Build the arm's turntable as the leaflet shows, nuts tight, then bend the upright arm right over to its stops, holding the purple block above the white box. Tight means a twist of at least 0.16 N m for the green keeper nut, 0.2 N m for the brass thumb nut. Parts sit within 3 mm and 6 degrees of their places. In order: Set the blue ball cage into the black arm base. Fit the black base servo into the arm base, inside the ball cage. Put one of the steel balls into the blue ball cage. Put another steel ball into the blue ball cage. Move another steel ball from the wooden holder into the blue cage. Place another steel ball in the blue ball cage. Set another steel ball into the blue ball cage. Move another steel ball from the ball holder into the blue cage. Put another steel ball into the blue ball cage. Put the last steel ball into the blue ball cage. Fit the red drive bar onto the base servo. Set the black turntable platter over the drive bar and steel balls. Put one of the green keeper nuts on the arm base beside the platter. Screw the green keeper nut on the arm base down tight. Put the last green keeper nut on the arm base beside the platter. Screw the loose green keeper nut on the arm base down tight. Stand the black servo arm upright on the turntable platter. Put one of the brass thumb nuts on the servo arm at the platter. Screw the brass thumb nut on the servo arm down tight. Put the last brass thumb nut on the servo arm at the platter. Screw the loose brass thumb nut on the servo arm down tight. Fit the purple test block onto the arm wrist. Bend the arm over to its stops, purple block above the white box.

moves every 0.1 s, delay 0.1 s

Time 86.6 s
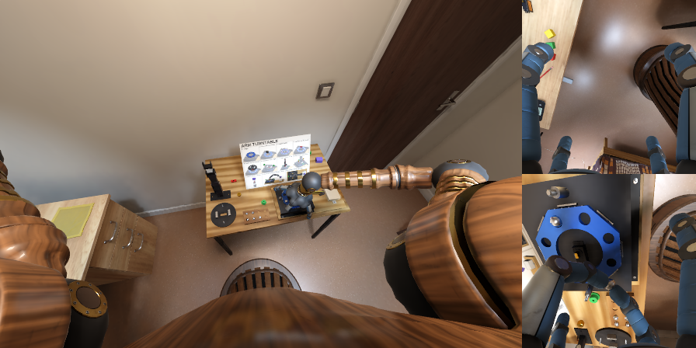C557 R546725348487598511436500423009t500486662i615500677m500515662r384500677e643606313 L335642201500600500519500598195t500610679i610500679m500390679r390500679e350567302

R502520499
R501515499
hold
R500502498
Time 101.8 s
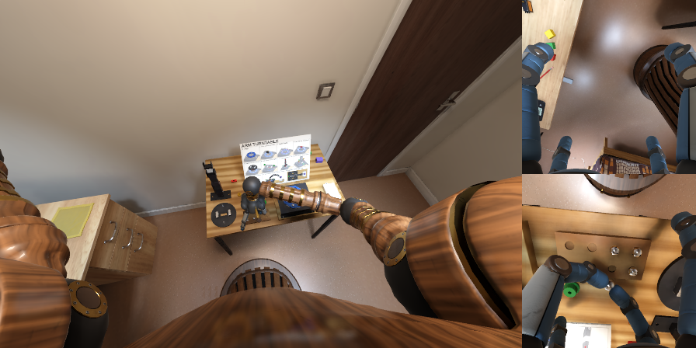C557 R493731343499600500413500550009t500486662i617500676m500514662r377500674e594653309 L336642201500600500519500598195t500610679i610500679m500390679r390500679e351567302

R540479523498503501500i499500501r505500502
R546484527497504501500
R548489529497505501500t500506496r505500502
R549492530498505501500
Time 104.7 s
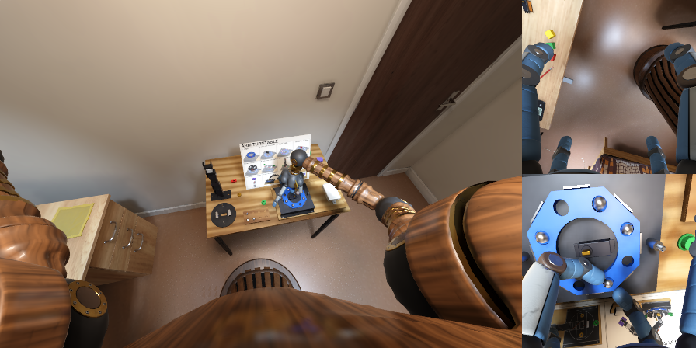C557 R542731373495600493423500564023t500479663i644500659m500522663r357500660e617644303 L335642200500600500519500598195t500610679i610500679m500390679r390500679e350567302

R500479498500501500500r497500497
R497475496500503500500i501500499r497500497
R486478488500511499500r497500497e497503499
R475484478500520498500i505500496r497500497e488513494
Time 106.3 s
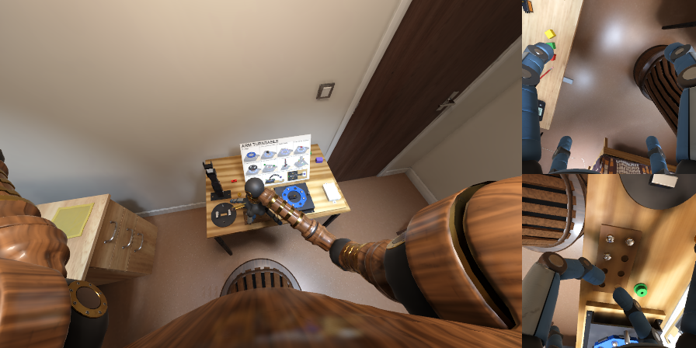C557 R494728334500600499544500590024t500479663i646500657m500522663r360500663e578672274 L336642201500600500519500598195t500610679i610500679m500390679r390500679e351567302

R499513498
R501504499500500501500
hold
hold
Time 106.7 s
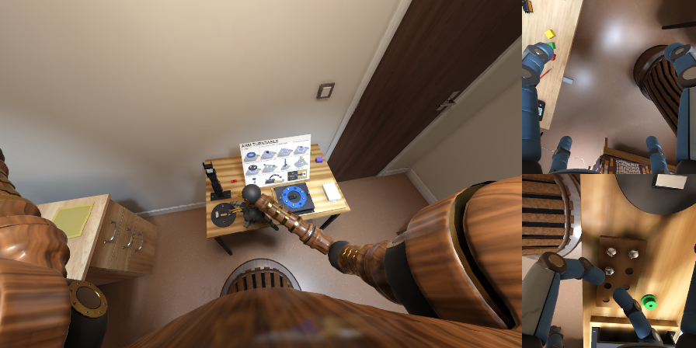C557 R492734332500600500549500587024t500479663i646500657m500522663r360500663e577672273 L336642201500600500519500598195t500610679i610500679m500390679r390500679e351567302

hold
hold
R501511499
R501522499
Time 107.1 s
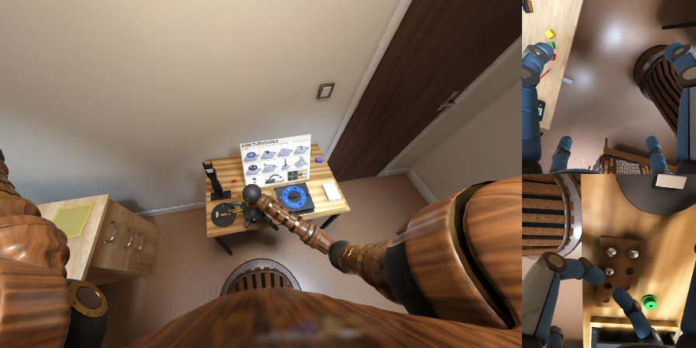C557 R492734332500600500548500587024t500479663i646500657m500522663r360500663e578672273 L336642201500600500519500598195t500610679i610500679m500390679r390500679e351567302

R501523500
R501518500
R501510499
hold
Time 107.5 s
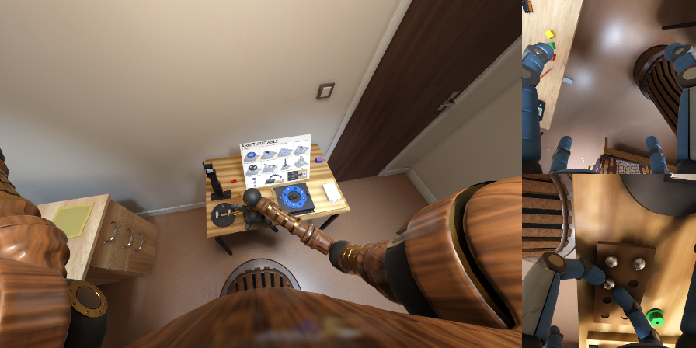C557 R492744332500600500548500587023t500479663i646500657m500522663r360500663e578672273 L336642201500600500519500598195t500610679i610500679m500390679r390500679e351567302

Rt500499500
hold
Rt500502500m500498500
Rt500504500m500496500
Rm500496500
Rt500504501m500496501
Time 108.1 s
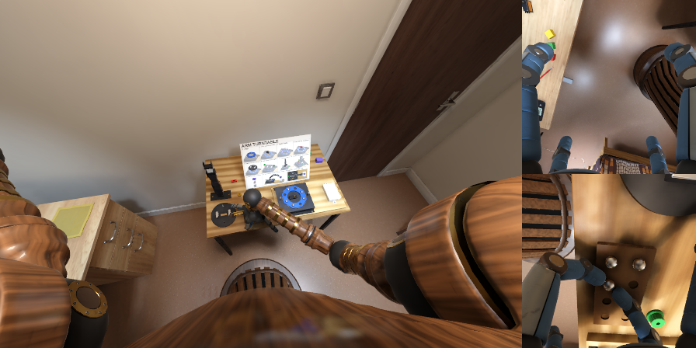C557 R492744332500600500548500587018t500482662i646500657m500519662r360500663e578672273 L336642201500600500519500598195t500610679i610500679m500390679r390500679e351567302

Rt500504501m500496501
Rt500504501m500496501
Rt500500499m500499499
Rt500502497i496500503m500495496r496500497
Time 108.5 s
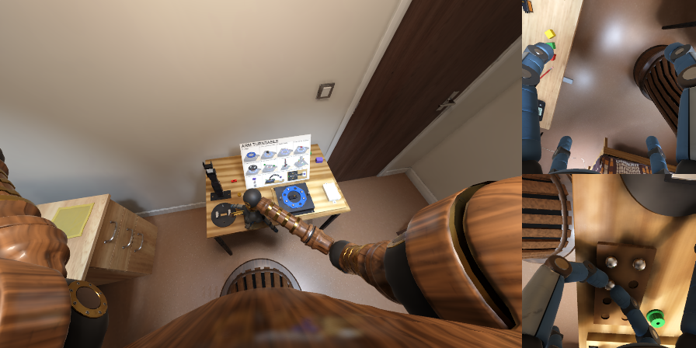C557 R492744332500600500548500587011t500485663i646500657m500516663r360500663e578672273 L336642201500600500519500598195t500610679i610500679m500390679r390500679e351567302

Rt500505495i493500506m500492493r501500500
Rt500506496i492500506m500491494r505500504
Ri492500506r508500506
Ri492500506r508500506
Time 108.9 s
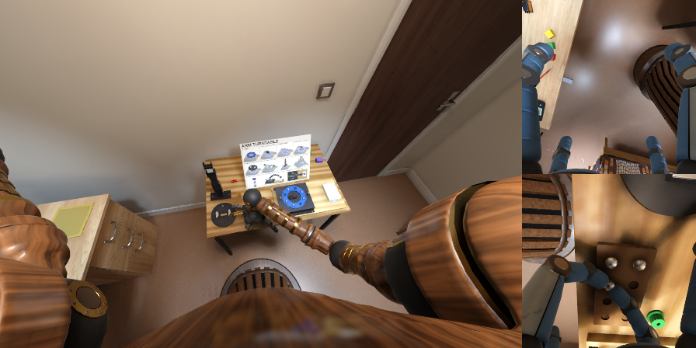C557 R492744332500600500548500587010t500486662i640500662m500515661r361500663e578672273 L336642201500600500519500598195t500610679i610500679m500390679r390500679e351567302

Ri492500505r508500506
Ri492500505r508500505
Ri492500505
Ri492500505r502500501
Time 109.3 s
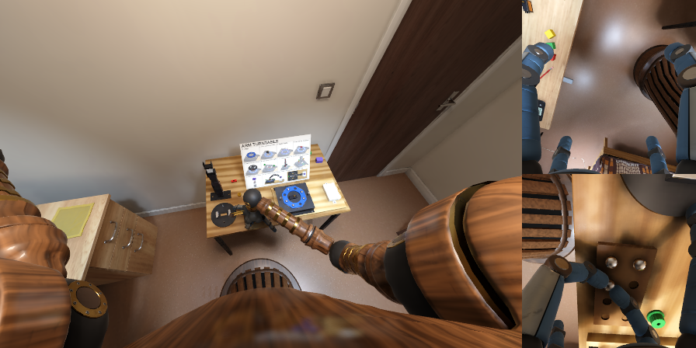C557 R492744332500600500548500587009t500486662i631500669m500515662r370500671e578672273 L336642201500600500519500598195t500610679i610500679m500390679r390500679e351567302

Ri492500505r504500502e503498509
Ri492500505r505500502e509494519
Ri491500505e511492524
Rr505500502e511491526
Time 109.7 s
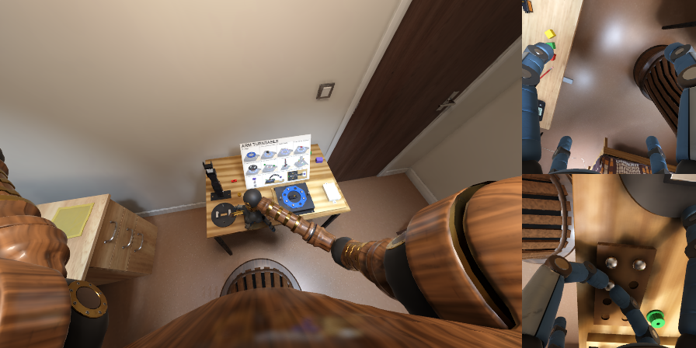C557 R492744332499600501549500587009t500486662i628500671m500515662r377500674e581671277 L336642201500600500519500598195t500610679i610500679m500390679r390500679e351567302

Ri491500505r506500502e510490528
Re509488529
Re507487530
Re506486530
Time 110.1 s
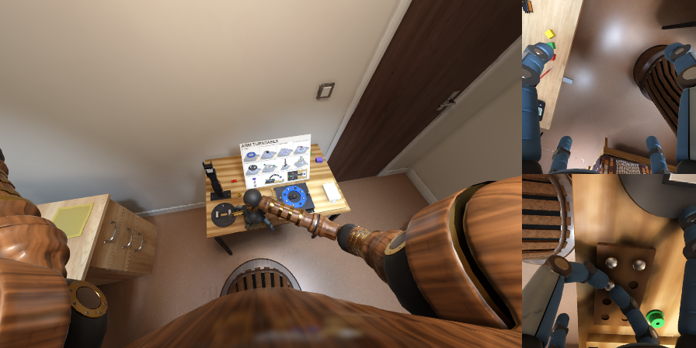C557 R491743332499600501548500587009t500486662i626500672m500515662r384500676e587666288 L336642201500600500519500598195t500610679i610500679m500390679r390500679e351567302

Re505485531
Re503483532
Re502482532
Re500481532
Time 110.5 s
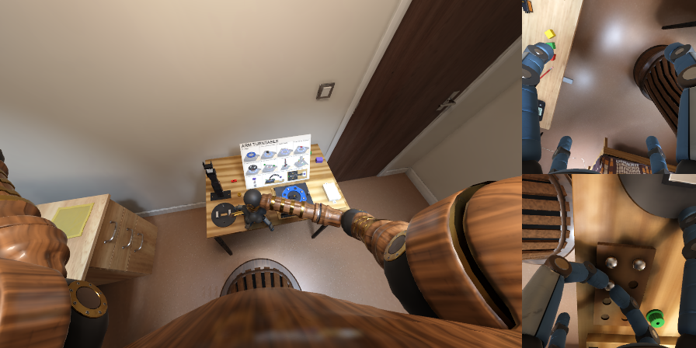C557 R491744332499600501548500587009t500486662i625500673m500515662r385500677e592657304 L336642201500600500519500598195t500610679i610500679m500390679r390500679e351567302

Re499481532
Re497480532
Re495479531
Re493478531
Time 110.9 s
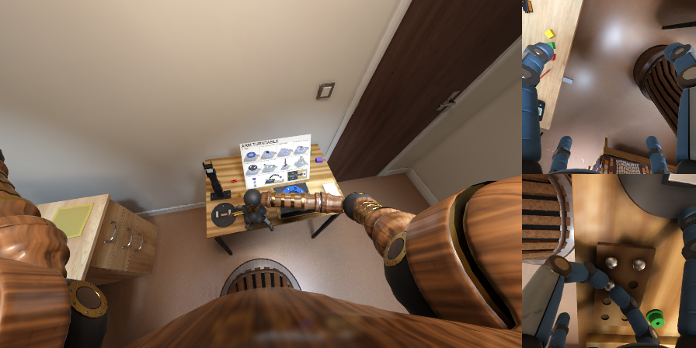C557 R491743332499600501549500587009t500486662i625500673m500515662r385500677e593651314 L336642201500600500519500598195t500610679i610500679m500390679r390500679e351567302

Re492477531
Re490477530
Re489479525
hold
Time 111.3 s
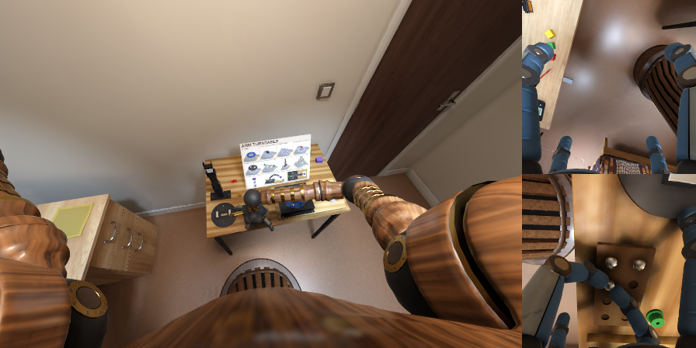C557 R491743332498600501548500587009t500486662i625500673m500515662r385500677e592641326 L336642201500600500519500598195t500610679i610500679m500390679r390500679e351567302

hold
hold
hold
hold
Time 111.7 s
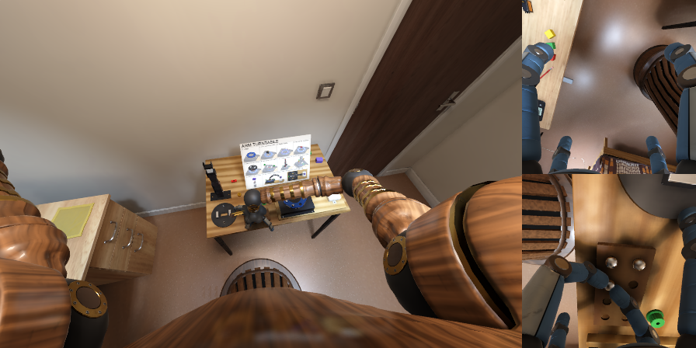C557 R491744332498600501548500587009t500486662i624500673m500515662r385500677e591638329 L336642200500600500519500598195t500610679i610500679m500390679r390500679e351567302

R501495499
R502488499
R503480500e502491508
R508473502500499500500i497500501e508486510
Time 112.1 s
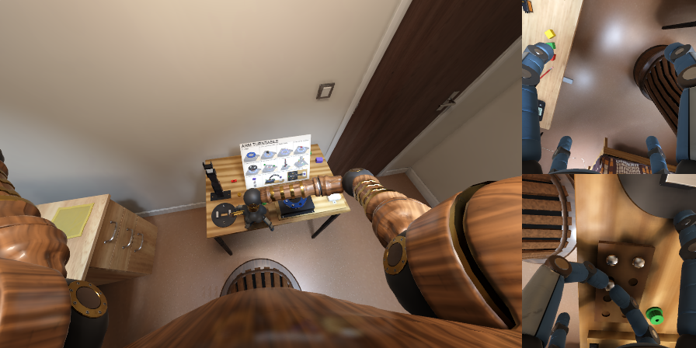C557 R492741332499600500548500587009t500486662i619500676m500515662r385500677e591637329 L336642201500600500519500598195t500610679i610500679m500390679r390500679e351567302

R520470505500496501500e522480508
R534471508500492502500e536473505
R546476511499490503500e547468501
R553482513499489503500e551465496
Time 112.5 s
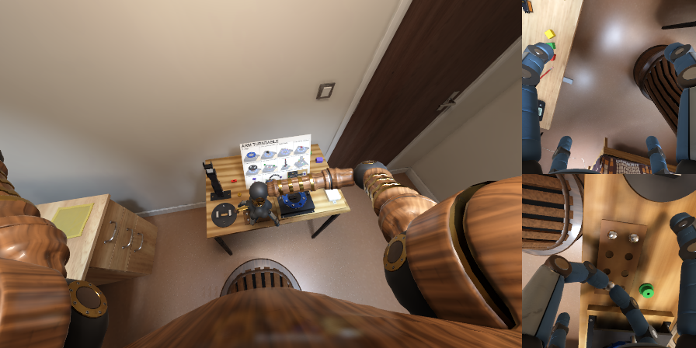C557 R502728334497600501541501591009t500486662i616500677m500515662r385500677e608625332 L336642200500600500519500598195t500610679i610500679m500390679r390500679e351567302

R556487514500488504500e552463491
R557490514501488504500e550461488
R557493514500488504500e546461486
R557494514500487504500e542461484
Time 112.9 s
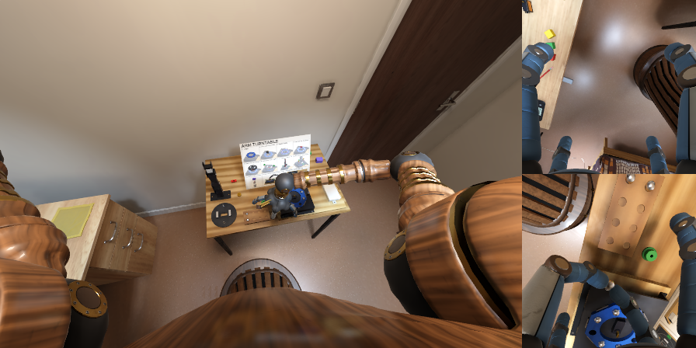C557 R526722341491600501524502597009t500486662i616500677m500515662r385500676e629608326 L336642200500600500519500598195t500610679i610500679m500390679r390500679e350567302

R557496515501488504500e537462483
R555499514501489504500e531465483
R548504512501490503500e522474486
R537509509501492502500e514486489
